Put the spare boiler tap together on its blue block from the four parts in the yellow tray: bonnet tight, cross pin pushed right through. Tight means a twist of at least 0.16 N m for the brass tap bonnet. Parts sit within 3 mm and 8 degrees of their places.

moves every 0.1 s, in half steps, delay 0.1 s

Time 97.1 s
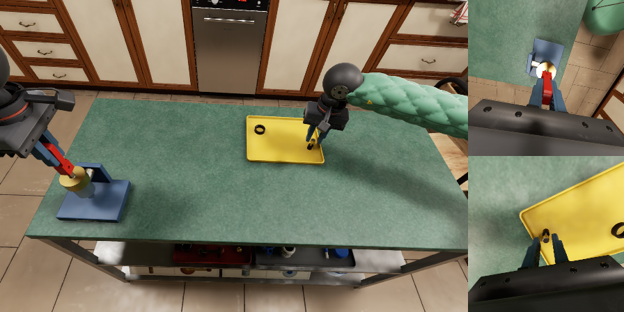C554 R574642370499600499402500520024e687588311 L422601319502600500498500400013e359580214

hold
hold
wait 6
R502498499500500500476 L501498498
R503498497 L500502500
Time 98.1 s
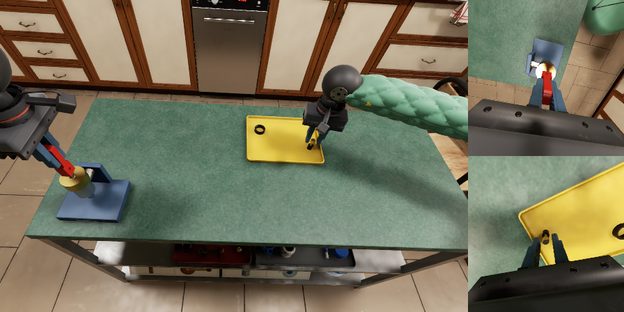C554 R574642370500600499402500520022e687588311 L422602318502600500498500400013e359580214

L502506501
L502510499
L502510499
L502512499
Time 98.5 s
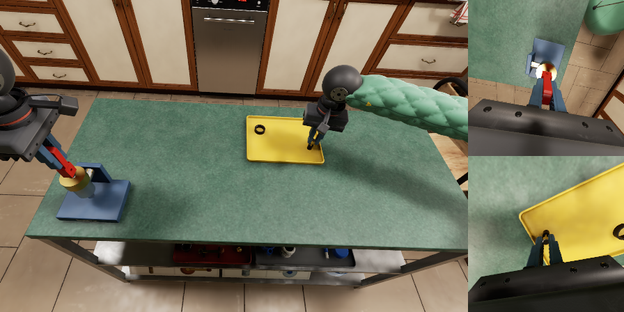C554 R575642370500600499402500520012e687588311 L422604319502600500498500400013e359581213

L502508499
L503504497
hold
hold
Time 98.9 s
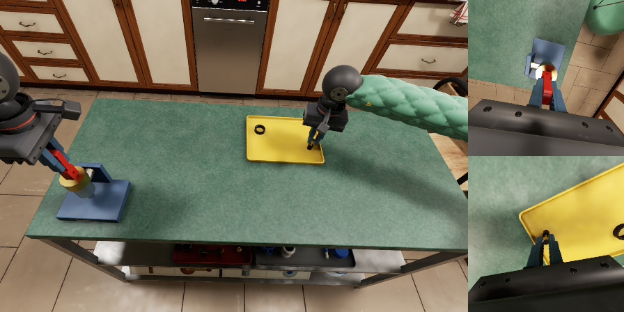C554 R575642370500600499402500520012e687588311 L422606319502600500498500400013e359581213

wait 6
R501490498
R501480498
R501462498
R499448498
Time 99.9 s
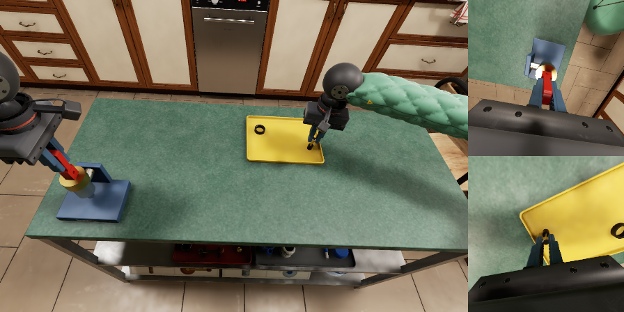C554 R574639370500600500402500520012e687586311 L422606319502600500498500400013e359581213

R487444493497504505500
R471450484492508508500
R451466473488512515500
R435480464484516521500
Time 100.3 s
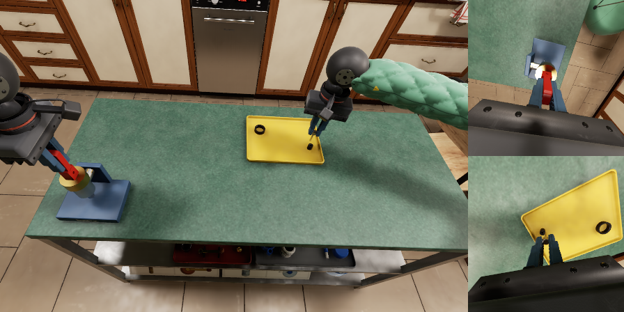C554 R567629366492599494404494527012e684584313 L422606319502600500498500400013e359581213

R427490462481518524500
R423488461481520524500
R421490461481520524500
R423488461481520524500
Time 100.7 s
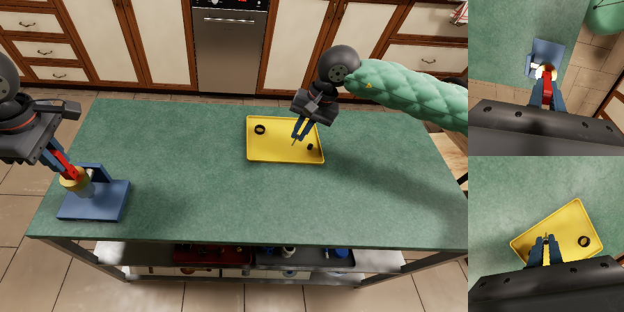C554 R553627360477596485409484539012e680590316 L422606319502600500498500400013e359581213

R423490461481518526500e471532515
R425488464481518524500
R425488464481520524500
R423486463481520526500
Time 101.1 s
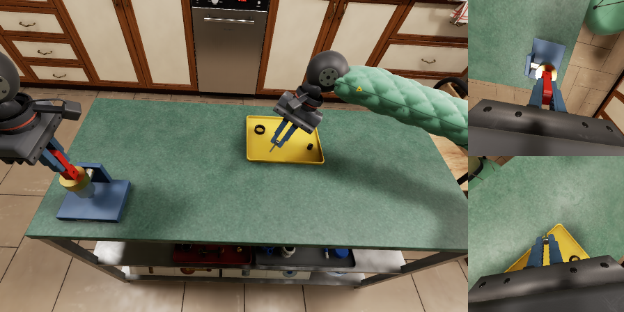C554 R537626352459588476419476554012e675595318 L422606319502600500498500400013e359581213

R423486461481520526500
R425486462483520525500
R425486464483518525500
R426486466481518524500e471540509
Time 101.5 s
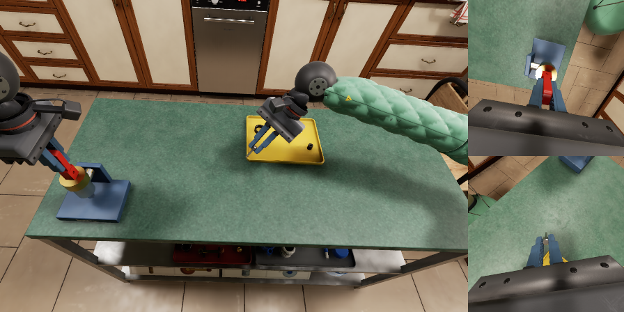C554 R518623344439574472434471569012e670603320 L422606319502600500498500400013e359581213

R426484466481520524500
R426486466481520524500
R426486466483518526500
R428486469483520526500
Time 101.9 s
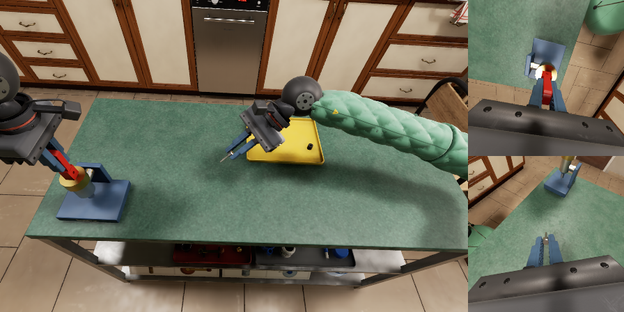C554 R503621338424559473449471581012e665611321 L422606319502600500498500400013e359581213

R428484467481520524500
R428484467481518524500e463538507
R426484466481518524500
R428484469483520525500
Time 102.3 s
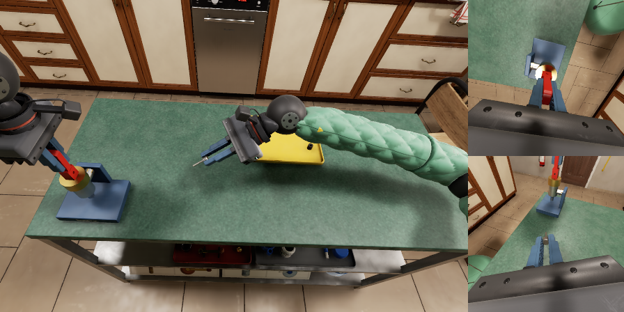C554 R489619332414544476463475589012e658618322 L422606319502600500498500400013e359581213

R426484468483520525500
R428484469483520525500
R428486469481520524500
R429484469481520524500
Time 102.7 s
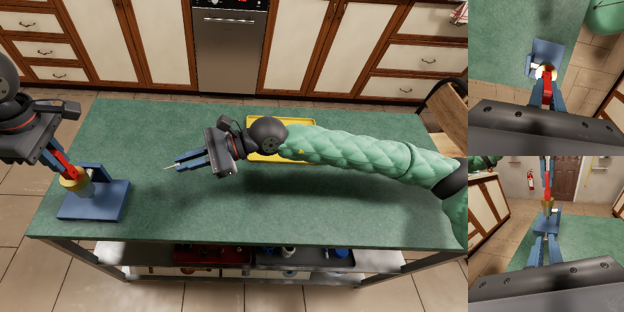C554 R473616326405526485480482596012e650622324 L422606319502600500498500400013e359581213

R433484470484518523500
R434484468484518523500
R437486471484516521500e426594489
R436486475484516521500e413642469
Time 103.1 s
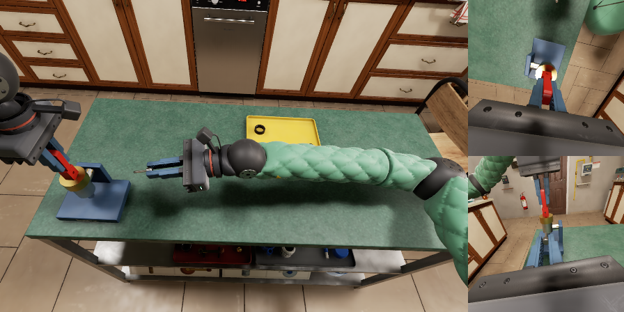C554 R459613320401510494493492599012e638630325 L422606319502600500498500400013e359581213

R434488485487514517500e404634463
R503508503498500499500
R501508504498500499500
hold
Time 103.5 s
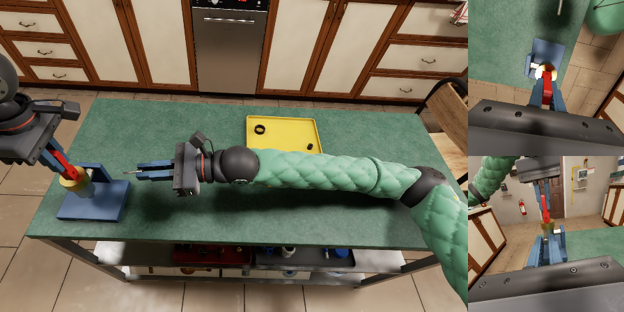C554 R458613320401509495495492600012e637633324 L422606319502600500498500400013e359581214

hold
hold
R502496499e495488505
Re498476508
Re499466510
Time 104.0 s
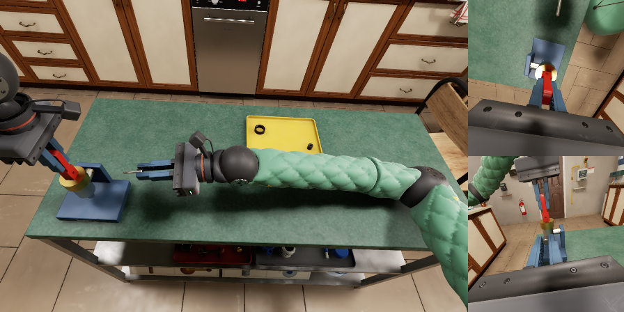C554 R458613320401509496495492600012e637631325 L422606319501600500498500400013e359581214

Re499464510
hold
R501498496
hold
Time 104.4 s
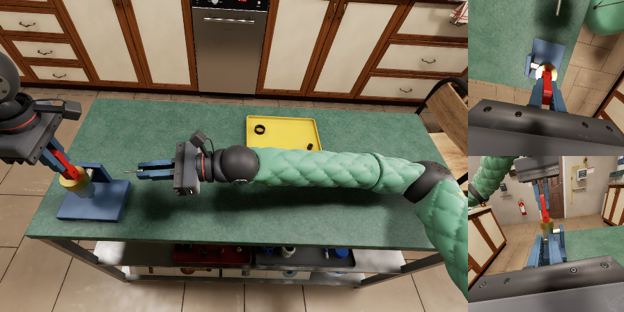C554 R458613320401509496495492600012e637628326 L422606319502600500498500400013e359581213

hold
hold
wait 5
Re503458511
Re506424518
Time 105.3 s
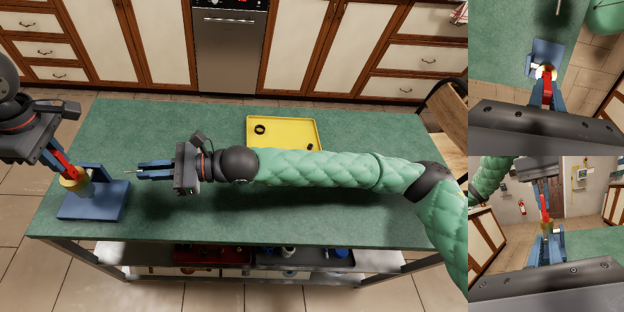C554 R458613320400509496495492600012e637626326 L422606319502600500498500400013e359581213

Re501412519
Re504422516
Re501430513
Re497442510
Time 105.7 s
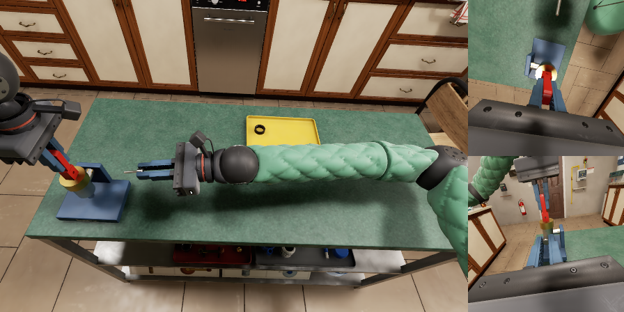C554 R458613320401509496495492600012e639613329 L422606319502600500498500400013e359581213

Re492448508
Re494456507
Re490462506
Re493468504
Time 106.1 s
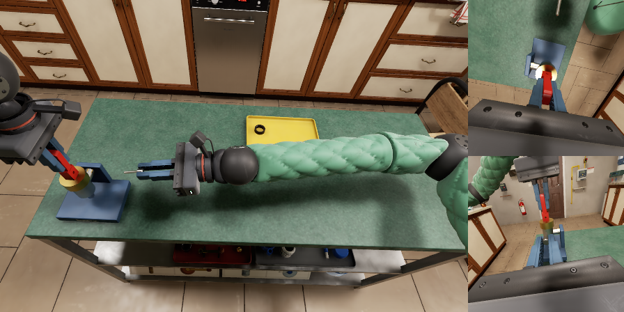C554 R458613320401509496495492600012e639604330 L422606319502600500498500400013e359581213

Re491470504
hold
hold
R502496499
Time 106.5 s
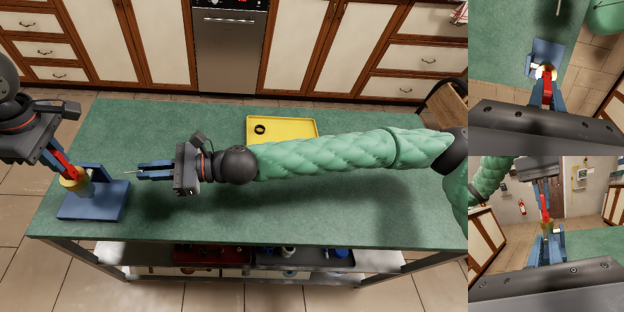C554 R458613320401509495495492600012e639600330 L422606319502600500498500400013e359581213

hold
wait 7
R501496496
R499498496
R498498493500498500500
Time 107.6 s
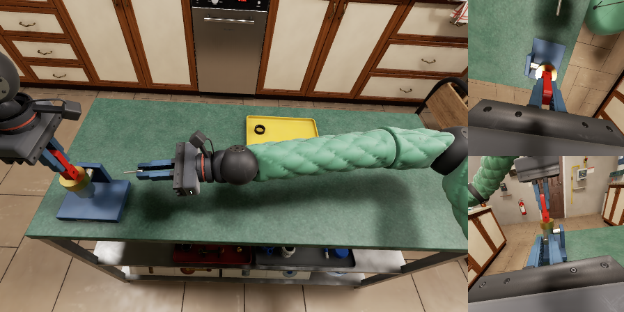C554 R458613320401509495495492600012e639601330 L422606319502600500498500400013e359581213

R498498491499496502500
R497498487499494502500
R496500484499494502500e489508501
R494498484499494502500e485506502
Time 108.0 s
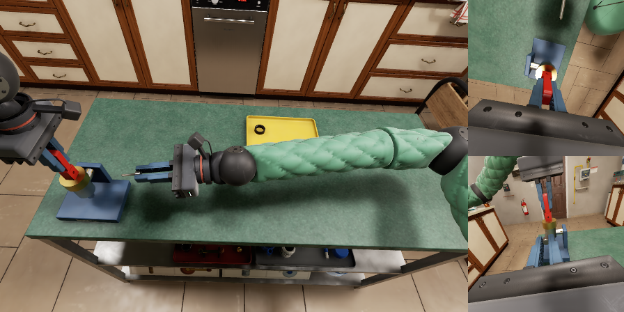C554 R457613318401508492491493599012e637601330 L422606319502600500498500400013e359581213

R494498484498494501500e487500503
R492498481498494501500e482494504
R490494481499492502500e481488503
R491494479499492502500e481488503
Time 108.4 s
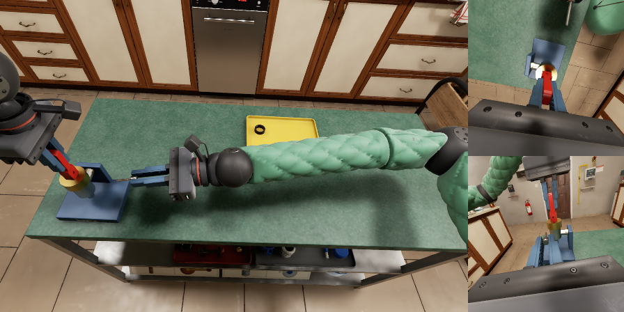C554 R455613314401507487486494599012e635601331 L422606319502600500498500400013e359581213

R490492481499494502500
R490492483498494501500
R489494485
R487490486498496501500e476486504
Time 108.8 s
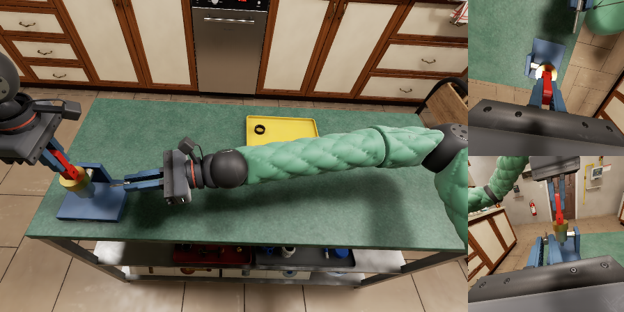C554 R453612312402506483483495598012e632599331 L422606319502600500498500400013e359581213

R487490488e474492504
R486488490499500502500e478500505
R488490491499500504500e479510503
R489490493497502503500
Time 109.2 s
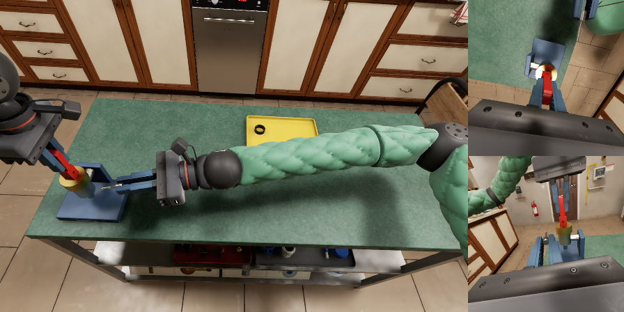C554 R449611310402505482482496598012e629600332 L422606319502600500498500400013e359581214

R490492499e482538497
R488490505498506501500
R485492511497508503500e475620483
R483498508497508503500e467632475
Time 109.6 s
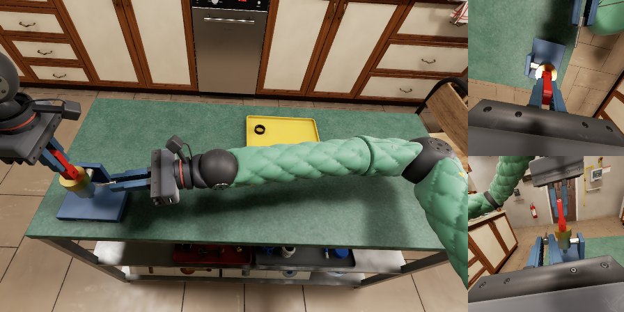C554 R446609312401503486486498599012e626619329 L422606319502600500498500400013e359581213

R483494508499510504500e467604475
R487500509499510502500e475558485
R487498511499512502500e479528493
R502502501500500500500
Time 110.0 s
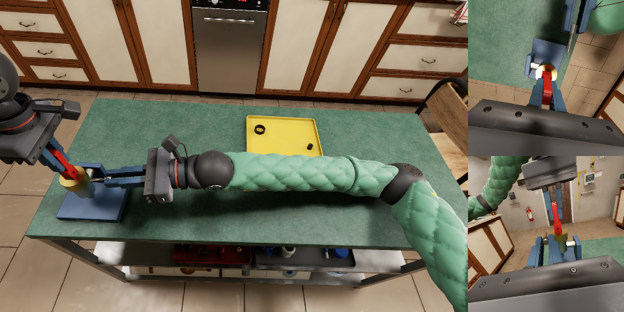C554 R445609312401502490490497599012e623632326 L422606319502600500498500400013e359581214

hold
hold
L502496499
hold
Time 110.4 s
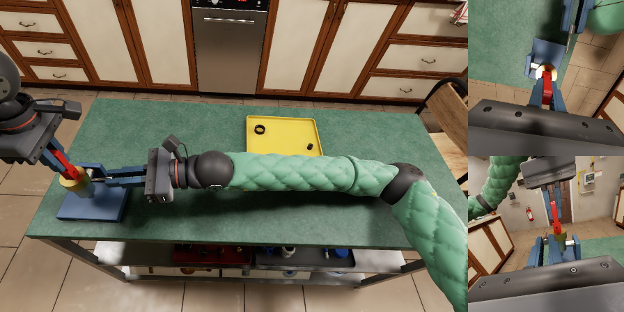C554 R445609313401502490489498599012e623632326 L422606319501600500498500400013e359581214

R502496494
hold
hold
hold
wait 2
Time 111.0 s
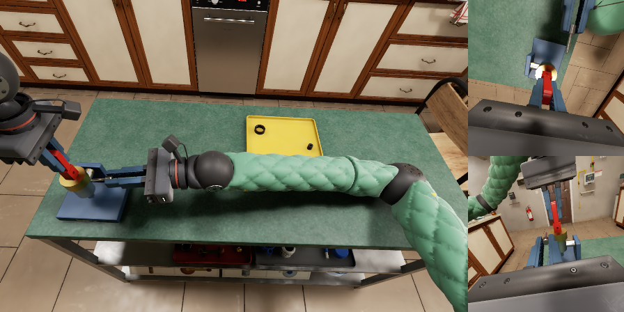C554 R445609313401502489489498599012e623632326 L422606319502600500498500400013e359581214

Re501462511
Re504436518
Re505424520
Re502430517
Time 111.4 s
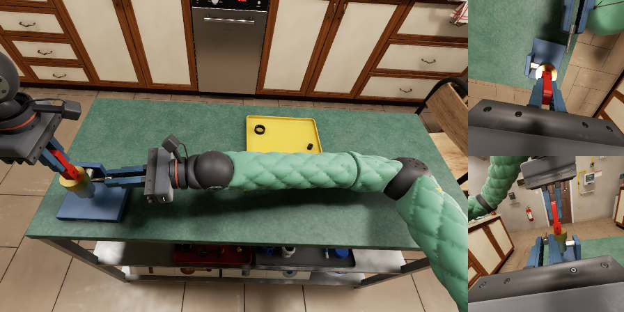C554 R445609313401502490490498599012e624624328 L422606319502600500498500400013e359581213

Re498436514
Re497444512
Re496454509
Re494462507
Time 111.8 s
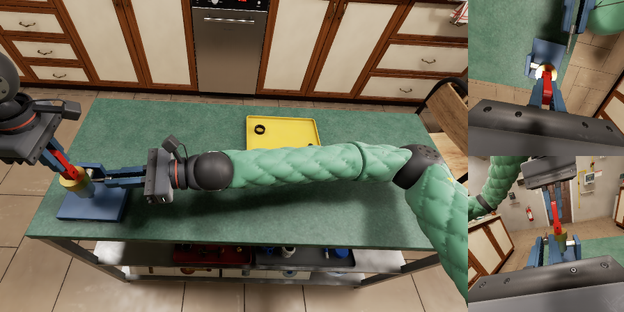C554 R445609313401502490489498599012e625615330 L422606319502600500498500400013e359581214

hold
hold
hold
hold
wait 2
